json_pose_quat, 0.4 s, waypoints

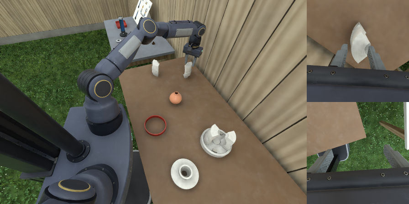R 375 -423 256, 0 0 -100, 0 -100 0, 110. L 569 553 107, 0 0 -100, -78 62 0, 44. Base. Camera 265 -208 681, 4 61 -79, 100 -8 -2
{"right": {"position": [0.375, -0.423, 0.256], "rotation": [0.000, 1.000, 0.000, -0.001], "gripper": 0.110}, "left": {"position": [0.569, 0.553, 0.107], "rotation": [0.000, 0.434, -0.901, 0.002], "gripper": 0.044}, "base": [0.000, 0.000, 0.000]}

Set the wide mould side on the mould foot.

{"right": {"rotation": [0.000, 1.000, 0.000, 0.000]}, "left": {"position": [0.569, 0.554, 0.095], "gripper": 0.043}}
